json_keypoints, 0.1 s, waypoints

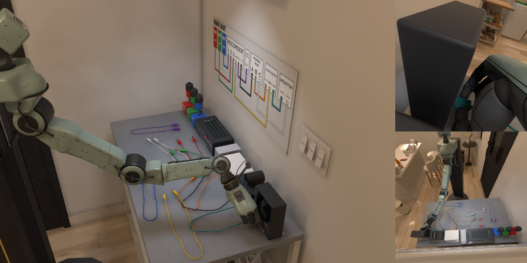R 871 -88 827, 35 7 -94, 26 -97 2, 7, tips 19 37 128, 24 72 131, 8 54 75, -13 52 66. Base. Camera 613 -1148 1894, 3 85 -52, 100 -4 -1
{"arm": {"points": [829.5, -96.1, 939.6, 867.8, -74.9, 827.1, 874.6, -100.6, 827.7], "thumb": [19.3, 37.4, 128.0], "index": [23.9, 72.0, 130.8], "middle": [8.3, 54.3, 74.8], "ring": [-13.4, 52.1, 66.5]}, "base": [0.0, 0.0, 0.000]}

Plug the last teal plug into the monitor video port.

{"arm": {"points": [836.4, -94.0, 939.9, 875.5, -75.4, 827.6, 880.9, -94.7, 828.0], "thumb": [24.0, 54.5, 119.5], "index": [28.1, 54.4, 120.4], "middle": [8.3, 54.3, 75.8], "ring": [-13.4, 52.2, 67.1]}, "base": [-0.1, 0.0, 0.000]}
